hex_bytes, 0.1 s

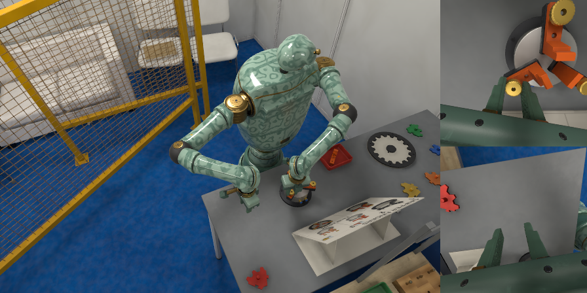R 50 1040 518, 1 100 0, -46 0 89, 35. L 260 1142 629, -1 100 1, 99 1 15, 25. Base. Camera 2093, -4 79 62, 100 5 0

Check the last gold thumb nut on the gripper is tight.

800800800800800800AF3800800800802802808A3F800800800
